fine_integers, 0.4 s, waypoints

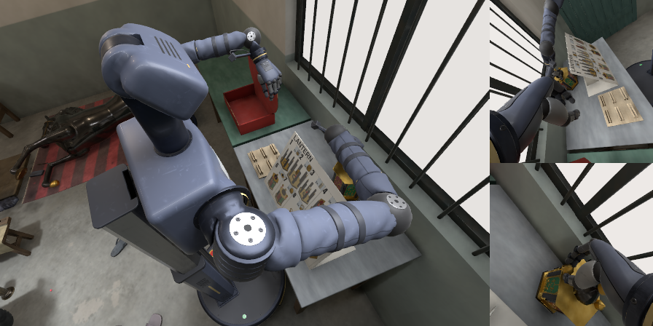R 605 -24 953, -2 -7 -100, 99 12 -2, 20, tips 14 29 125, 24 64 125, 6 64 125, -10 40 62, -22 39 56. L 471 295 1128, 0 -7 -100, -1 100 -7, 7, tips 16 -31 125, 16 -62 126, 7 -44 74, -10 -40 66, -21 -39 60. Base. Camera 52 -373 1733, 21 57 -79, 85 -51 -14
60475,-2436,95261,20611,23235,-953,1966,1447,2941,12475,2385,6363,12544,626,6450,12523,-970,3998,6168,-2154,3882,5599,47054,29535,112840,-86,31363,-1066,679,1555,-3104,12463,1586,-6191,12577,667,-4374,7442,-971,-4001,6600,-2147,-3925,5950,0,0,0

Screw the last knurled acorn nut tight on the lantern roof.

60317,-2279,95311,11587,29026,-1025,1355,1507,3001,12394,2388,5493,12556,632,6212,12519,-980,4058,6583,-2111,3885,5915,47072,29653,112756,-85,31368,-1061,638,1569,-3008,12470,1653,-6274,12582,664,-4378,7367,-976,-3998,6563,-2090,-3939,5892,-12,0,-3
